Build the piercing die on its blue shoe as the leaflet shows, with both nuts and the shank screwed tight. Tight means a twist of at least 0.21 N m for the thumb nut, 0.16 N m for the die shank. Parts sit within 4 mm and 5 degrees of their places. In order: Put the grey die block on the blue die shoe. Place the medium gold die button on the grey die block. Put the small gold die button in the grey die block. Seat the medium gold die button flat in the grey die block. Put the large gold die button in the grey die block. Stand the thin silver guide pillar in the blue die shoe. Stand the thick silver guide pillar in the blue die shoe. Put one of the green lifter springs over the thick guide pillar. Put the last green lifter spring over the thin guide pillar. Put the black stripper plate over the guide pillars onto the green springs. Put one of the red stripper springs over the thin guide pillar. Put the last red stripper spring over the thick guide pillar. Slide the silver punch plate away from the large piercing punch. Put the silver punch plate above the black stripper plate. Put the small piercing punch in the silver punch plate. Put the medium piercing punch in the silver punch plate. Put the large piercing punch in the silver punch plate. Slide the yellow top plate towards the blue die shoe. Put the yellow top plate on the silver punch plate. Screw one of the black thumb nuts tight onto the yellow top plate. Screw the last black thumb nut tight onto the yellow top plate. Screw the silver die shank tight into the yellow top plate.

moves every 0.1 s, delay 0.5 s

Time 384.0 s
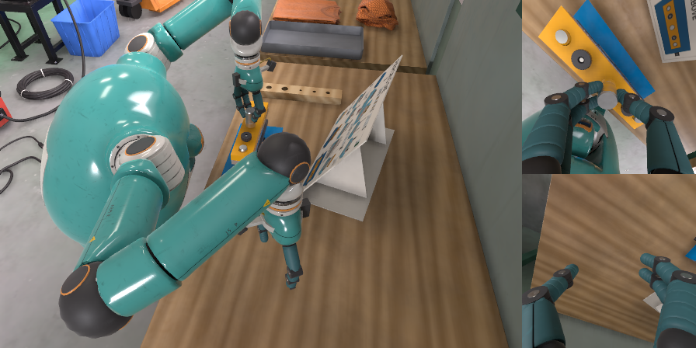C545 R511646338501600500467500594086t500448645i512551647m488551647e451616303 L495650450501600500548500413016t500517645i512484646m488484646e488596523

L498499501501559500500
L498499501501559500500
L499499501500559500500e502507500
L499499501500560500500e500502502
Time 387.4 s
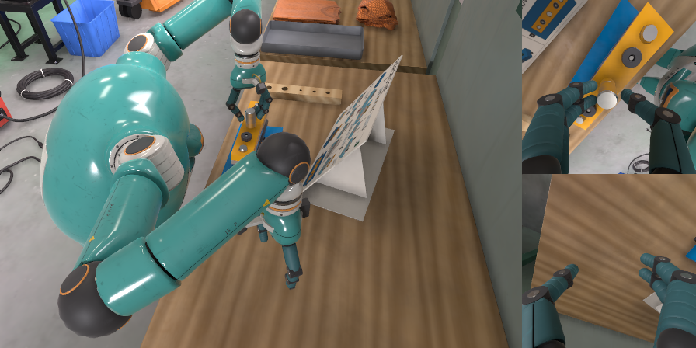C545 R511646338501600500467500594086t500448645i512551647m488551647e451616303 L494650449500600499418499442032t500525646i512476647m488476647e486594524

L501500500500443500500
L500499500499443499500
L500499500499444499500e488482494
L500500501500444500500
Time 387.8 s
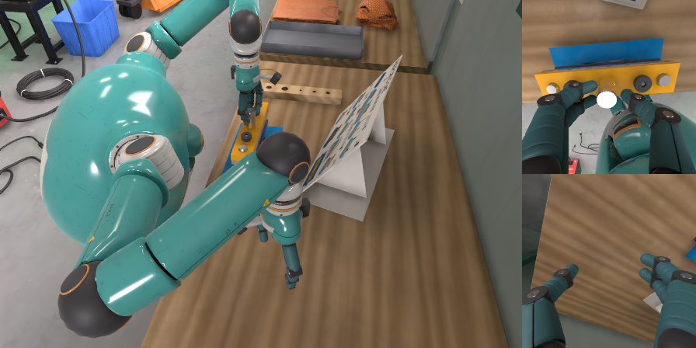C545 R511646338501600500466500594086t500448645i512551647m488551647e451616303 L495650449500600499489499401032t500525646i512476647m488476647e482588523

L500500501500444500500
L501501501499443500500e496496498
L500500500499443500500e501502501
L500500501499444500500e500500500
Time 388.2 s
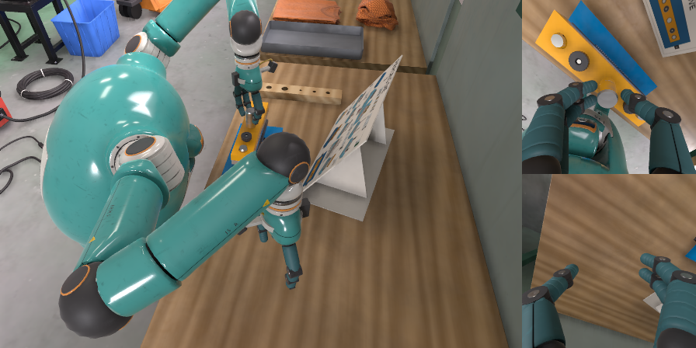C545 R511646338501600500467500594086t500448645i512551647m488551647e451616303 L495650449501600500568499426032t500525646i512476647m488476647e477580521

L500499500500444500500e499498499
L500500500500444500500e502503501
L500500501500443500500e500500500
L500499501499445500500
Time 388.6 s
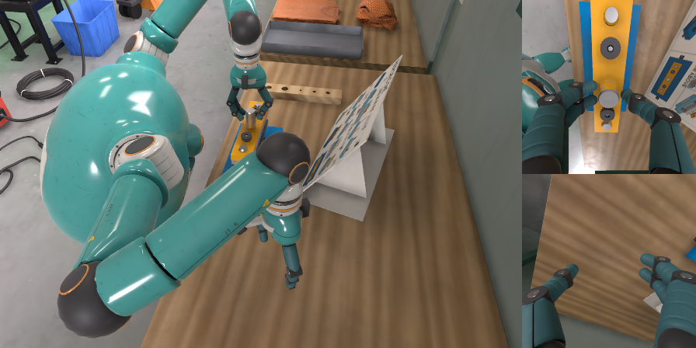C545 R511646338501600500466500594086t500448645i512551647m488551647e451616303 L495650450501600501600499491032t500525646i512476647m488476647e474576519

L499499500499462500500
L499501500500485500500
hold
L500500500500500500500
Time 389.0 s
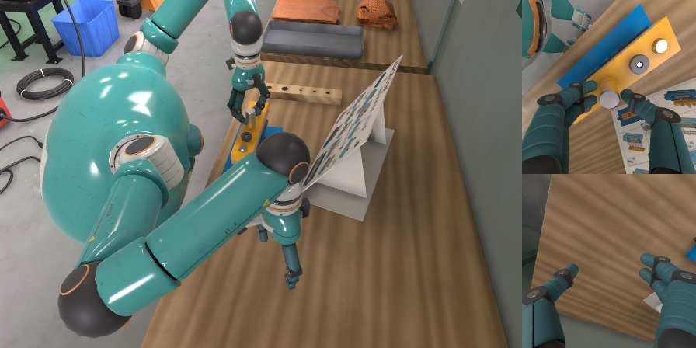C545 R511646338501600500466500594086t500448645i512551647m488551647e451616303 L495650450500600501573499569032t500525646i512476647m488476647e475577519

L500500500
Lt500497500i500502500m500503500
L500500500500502500500t500494500i500505500m500506500
L501501500499504500500
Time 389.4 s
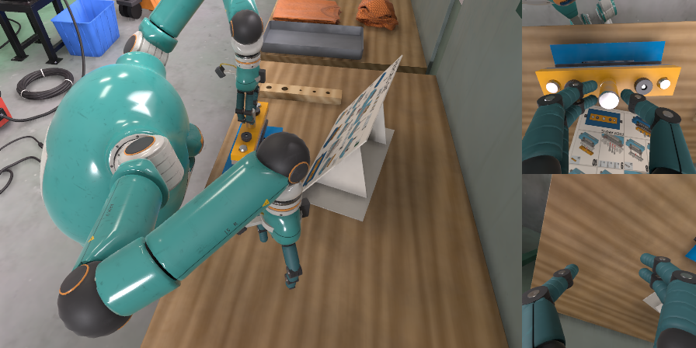C545 R511646338501600500467500594086t500448645i512551647m488551647e451616303 L495650450499600501526499597032t500525646i512476647m488476647e473574518

L501501501499510500500t500494500i500505500m500506500
L501500501499518501500t500499500i500505500m500506500
L501500500500532501500i500505500
L501500499501546500500t500495498i500503499m500504498
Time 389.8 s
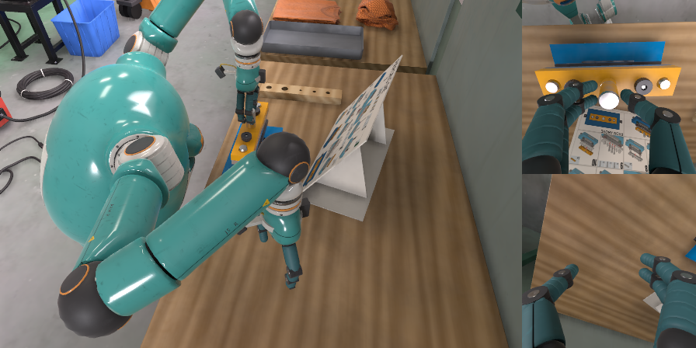C545 R511646338501600500467500594086t500448645i512551647m488551647e451616303 L495650450499600501526499597030t500524646i512477647m488477647e473574518

L500500500501554500500t500482493i500512495m500511495
L500500500500555500500t500473487i500519492m500518492e511515504
L500500500500555500500t500472486i500520491m500520491
L500500500501556500500t500478489i500517493m500516493
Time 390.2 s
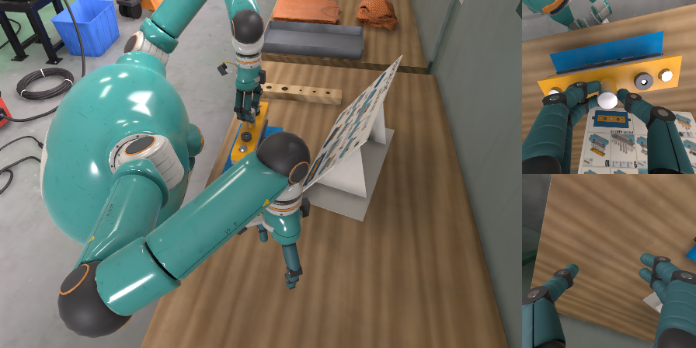C545 R511646338501600500467500594086t500448645i512551647m488551647e451616303 L495650450499600499546501589021t500520646i512481647m488482647e474576520

L499500500501556500500t500480491i500516494m500515494
L499500500500555500500t500478490i500518493m500517493
L500500500500556500500t500477489e508514502
L500500500501556500500t500480491i500516494m500515494
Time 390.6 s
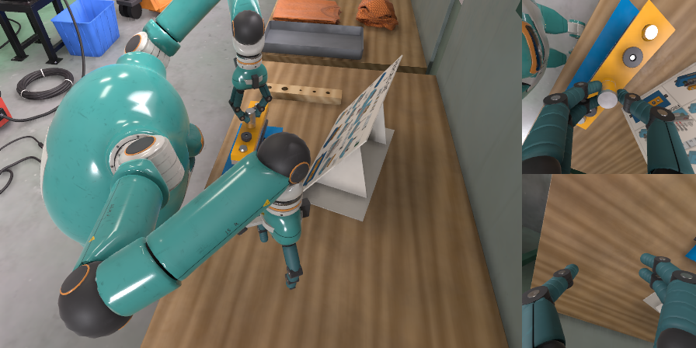C545 R511646338501600500466500594086t500448645i512551647m488551647e451616303 L495651450499600500598501520017t500517645i512483646m488484646e481585522

L500500501501555500500t500479490i500517493m500516493
L500500501500555500500t500476488i500519492m500518492
L500500501500556500500t500474487i500521491m500520491
L500500501501556500500e507514500
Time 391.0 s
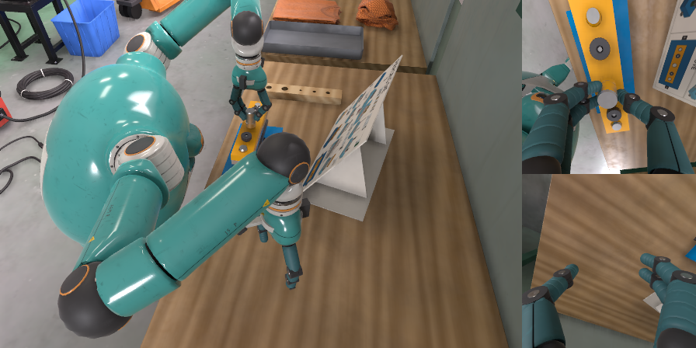C545 R511646338501600500466500594086t500448645i512551647m488551647e451616303 L495651449500600501580501440017t500517645i512483646m488484646e485592523

L500500501501555500500t500474486
L500500501500555500500
L501499501500556500500
L501499501500556500500e506514499
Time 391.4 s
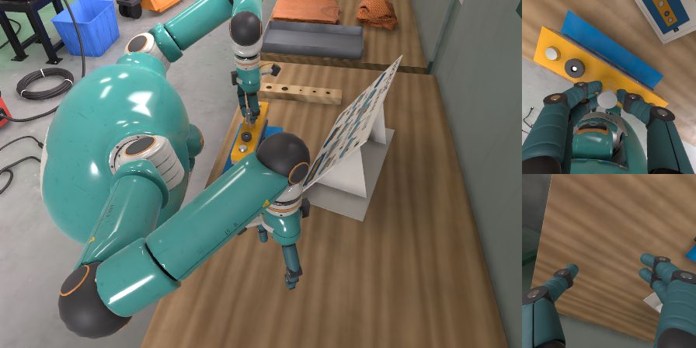C545 R511646338501600500467500594086t500448645i512551647m488551647e451616303 L495651449501600500510500400016t500517645i512483646m488484646e489599523

L501500500500555500500e501503501
L501500500500555499500e500500501
L501499500500556499500t500473486i500522490m500521491e499498501
L501499500501556500500e501500500
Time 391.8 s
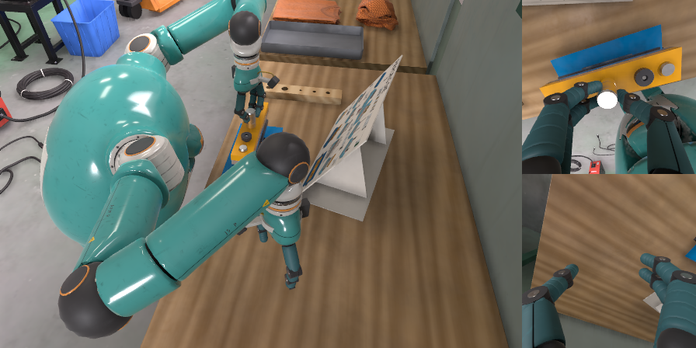C545 R511646338501600500467500594086t500448645i512551647m488551647e451616303 L495651450501600500441500419016t500517645i512483646m488484646e491604523

L501499500501556500500e501501500
L501499500500556500500e500501501
L501499499500555500500
L501499499500554500500e504509497
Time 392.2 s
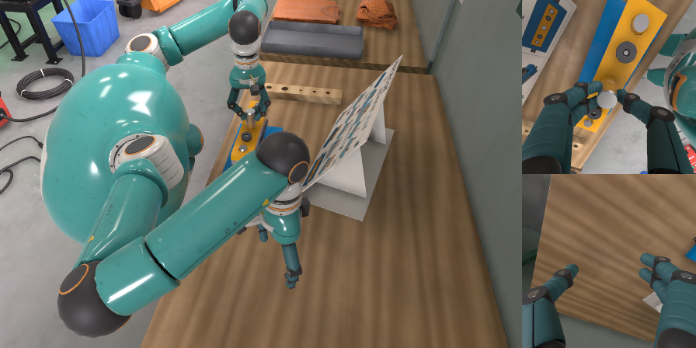C545 R511646338501600500467500594086t500448645i512551647m488551647e451616303 L494651450501600499401501489016t500517645i512483646m488484646e493608523

L501499499500537500500
L500499499500515500500
hold
hold
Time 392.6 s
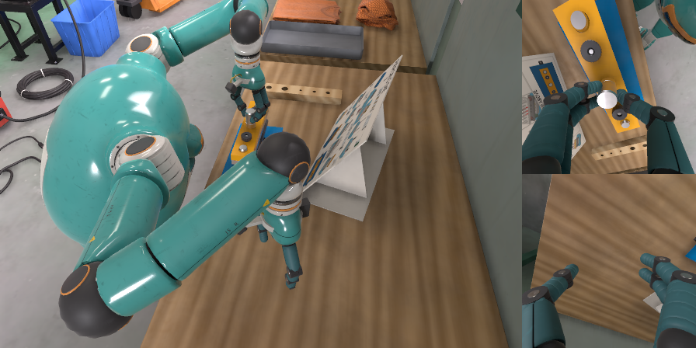C545 R511646338501600500466500594086t500448645i512551647m488551647e451616303 L495651451500600499425501567016t500517645i512483646m488484646e493609524

L500498499t500483493i500514495m500513495
L500497499501500500500t500497499i500502499m500502499
Lt500501500i500499500m500499500
L500498499500499500500t500502500i500498500m500498500
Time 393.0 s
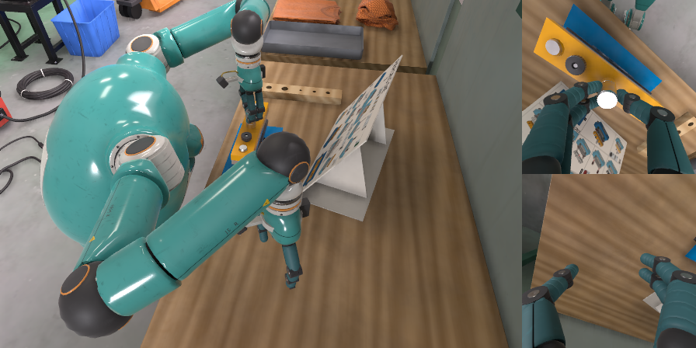C545 R511646338501600500467500594086t500448645i512551647m488551647e451616303 L495651451500600499460501592016t500517645i512483646m488484646e494612523

L499498499500492500500t500503500i500497500m500497500
L499499499501482500500t500504500i500495500m500494500
L500501499500466500500t500505500m500493500
L500502499500452500500t500503500m500495500
L499501500499446500500m500498500e492483504
